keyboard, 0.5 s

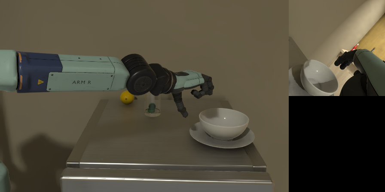R 143 300 805, 44 85 29, 70 -53 47, 80, tips 15 -1 124, 24 94 126, 6 94 125, -10 40 66, -21 39 59. Camera 449, 0 33 94, 100 1 0

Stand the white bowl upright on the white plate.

> a18 r32 s9 k4 e1 j6 x1
